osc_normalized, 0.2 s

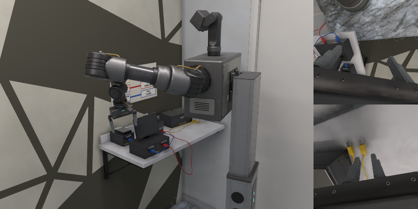R 370 -686 60, 24 -8 -97, -92 29 -25, 26. L 444 213 266, 5 -24 -97, 63 76 -15, 110. Base. Camera -385 1411 784, 45 -85 -27, -89 -46 -3

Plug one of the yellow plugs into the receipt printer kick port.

[0.007, -0.023, -0.013, 0.000, 0.000, 0.000, 0.53, 0.000, 0.000, 0.000, 0.000, 0.000, 0.000, -1.00, 0.000, 0.000, 0.000]
